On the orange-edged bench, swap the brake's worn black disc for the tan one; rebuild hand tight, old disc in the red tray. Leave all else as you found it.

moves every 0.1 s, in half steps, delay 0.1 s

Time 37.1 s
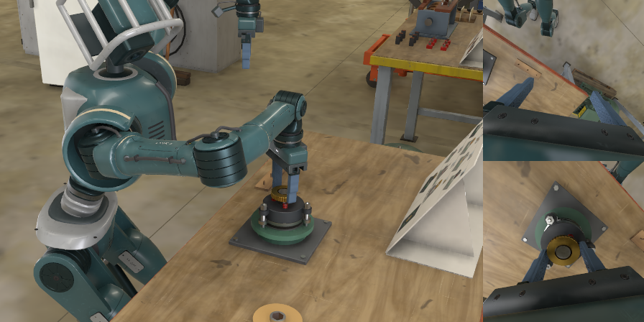C526 R526678573499600498451501587060e492624507 L505634686499600501503499600110e442594726

hold
R498498501
hold
hold
R500482500500502500500
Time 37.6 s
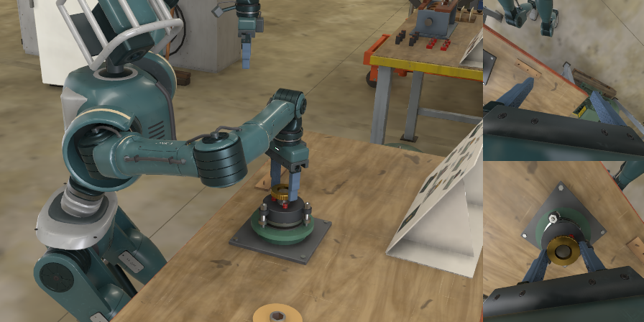C526 R526677573499600498450501586060e492623507 L505634686499600501503499600110e442594726

R502468506500506500500
R511472533500516500500
R520488562500524500500e529482557
R526508584500526500500e538488576
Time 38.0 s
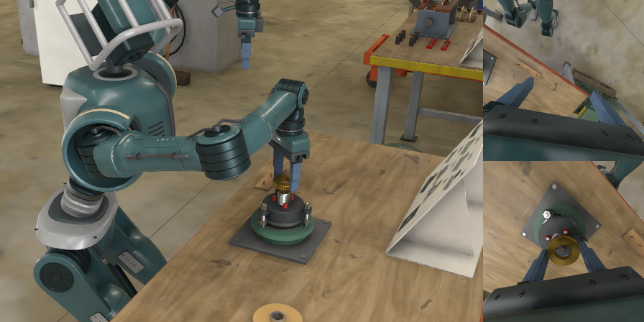C526 R529673581498600498460501592060e495620513 L505634686499600501503499600110e442594726

R528524595500524500500e540500585
R523538599500522500500
R519546598502520499500
R521550593502520499500
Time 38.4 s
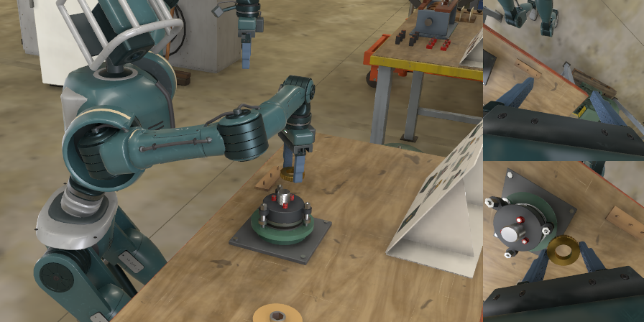C526 R534680602498600498476501597060e503622533 L505634686499600501503499600110e442594726

R523556589502520499500
R522560579502518499500
R520560565502516499500
R517558546500516497500
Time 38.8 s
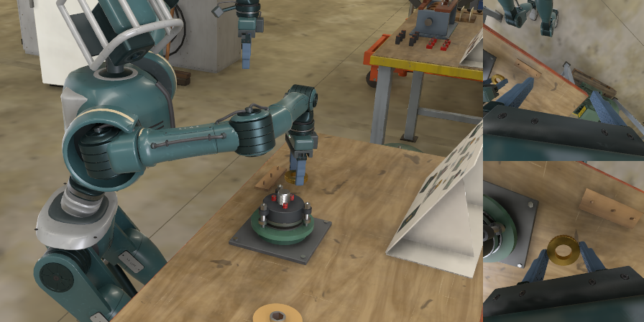C526 R539693619497600499490501599060e507630551 L505634686499600501503499600110e442594726

R512552532499516498500
R509540516500512500500
R505530506500508500500
R501522502
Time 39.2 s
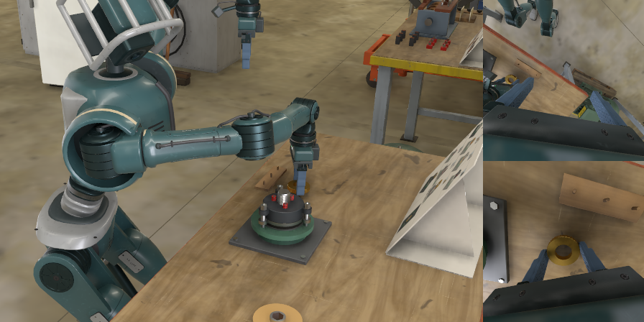C526 R541702624498600498499502600060e507635557 L505634686499600501503499600110e442594726

R498516501
R500508500
hold
hold
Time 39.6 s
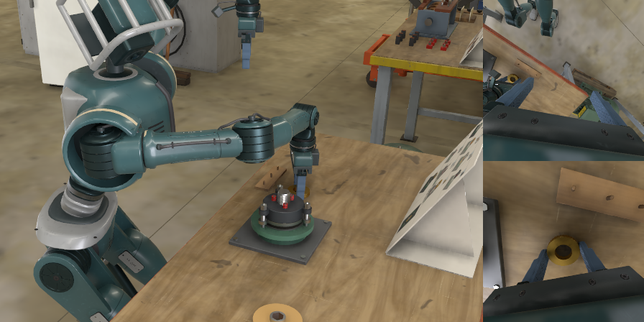C526 R541705624498600498500502600060e507636558 L505634686499600501503499600110e442594726

R500500500500500500514
R500500500500500500510
hold
hold
R500498500
